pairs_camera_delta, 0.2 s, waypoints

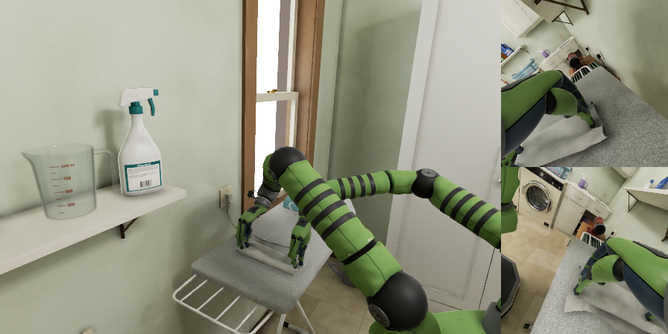R 162 322 1021, -10 99 12, -61 4 -79, 8, tips 17 25 147, 15 62 144, 5 34 82. L -19 290 1133, -12 99 9, 60 0 80, 7, tips 17 -26 146, 15 -62 144, 6 -33 81. Camera 1487, 1 -96 -27

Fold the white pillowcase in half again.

R: position x=+2 y=+1 z=+3 rotation rx=-0.2 ry=+0.1 rz=+0.3 grip=+2 thumb thumb_x=-1 thumb_y=-6 thumb_z=-1 index index_x=+0 index_y=+0 index_z=-1 middle middle_x=+0 middle_y=+0 middle_z=+1 | L: position x=+2 y=+2 z=+4 grip=+2 thumb thumb_x=-2 thumb_y=+6 thumb_z=-1 index index_x=+0 index_y=+0 index_z=+0 middle middle_x=+0 middle_y=+0 middle_z=+1
